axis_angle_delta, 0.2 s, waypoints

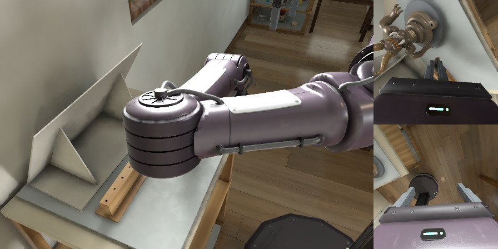R 446 -250 287, 0 0 -100, 0 -100 0, 110. L 430 225 122, 50 11 -86, -78 49 -39, 9. Base. Camera 49 647 731, 48 -53 -70, -75 -67 -1

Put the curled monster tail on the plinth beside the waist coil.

right position: 0.0 -0.1 0.0; rotation: 0.85 -0.52 0.02 0.1
left position: -0.8 -3.0 0.1; rotation: 0.05 0.01 1.00 10.5; gripper: 0.0
base: 0.0 0.0 0.0
